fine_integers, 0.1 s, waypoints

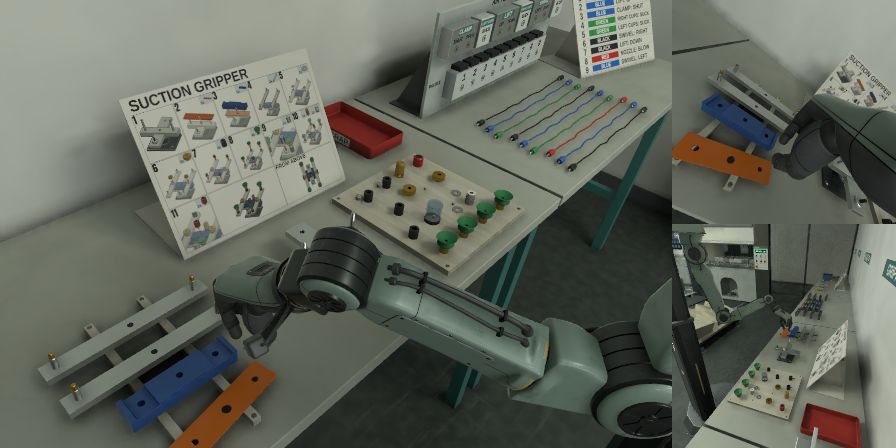R 522 -334 79, 4 -7 -100, 41 -91 8, 8, tips 20 37 148, 21 76 149, 8 52 79, -13 49 70. Base. Camera 611 142 669, -32 -71 -62, -93 36 6
52249,-33443,7899,29954,6439,366,766,2020,3745,14760,2106,7614,14927,813,5228,7878,-1313,4927,7032,0,0,0

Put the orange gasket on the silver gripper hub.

52439,-33347,7917,29927,6402,280,1273,1965,3382,14896,2054,7797,15035,811,5286,8941,-1314,4837,7955,14,0,-6
